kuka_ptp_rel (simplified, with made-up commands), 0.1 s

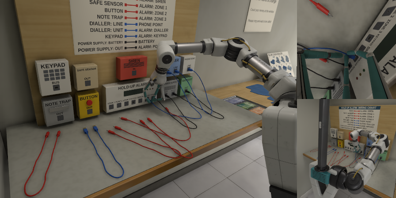R joints 129 18 -109 77 -83 77 -115, 720 -1 48, 33 -5 -94, 93 -13 34, 10, tips 0 -19 167, 7 4 198, -7 3 198. Torso joints 174. Base. Camera -26 717 495, 67 -63 -39, -67 -74 5

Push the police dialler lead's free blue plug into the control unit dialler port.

PTP_REL {A1 -0.11, A2 -0.06, A3 0.01, A4 -0.50, A5 0.04, A6 0.02, A7 -0.42}
GRIP(12.3)
